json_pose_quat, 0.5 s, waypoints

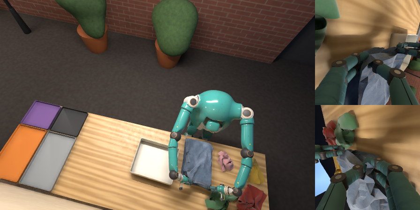R 629 -99 914, 2 71 -70, 3 -70 -71, 0, tips 0 -6 146, 12 3 146, -12 4 148. L 632 56 903, 2 -71 -71, -3 -71 71, 0, tips 0 8 146, 12 -5 146, -12 -8 147. Base. Camera 833 -421 2483, -48 -6 -87, -22 97 5
{"right": {"position": [0.629, -0.099, 0.914], "rotation": [0.385, -0.923, -0.007, -0.015], "gripper": 0.000, "thumb": [0.000, -0.006, 0.146], "index": [0.012, 0.003, 0.146], "middle": [-0.012, 0.004, 0.148]}, "left": {"position": [0.632, 0.056, 0.903], "rotation": [0.382, 0.924, -0.008, 0.013], "gripper": 0.000, "thumb": [0.000, 0.008, 0.146], "index": [0.012, -0.005, 0.146], "middle": [-0.012, -0.008, 0.147]}, "base": [0.000, 0.000, 0.000]}

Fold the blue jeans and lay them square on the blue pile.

{"right": {"position": [0.635, -0.097, 0.912], "rotation": [0.384, -0.923, -0.007, -0.016], "thumb": [0.000, 0.021, 0.129], "index": [0.012, -0.016, 0.135], "middle": [-0.012, -0.020, 0.134]}, "left": {"position": [0.637, 0.056, 0.903], "rotation": [0.381, 0.924, -0.008, 0.013], "thumb": [0.000, -0.021, 0.128], "index": [0.012, 0.015, 0.135], "middle": [-0.012, 0.015, 0.135]}}
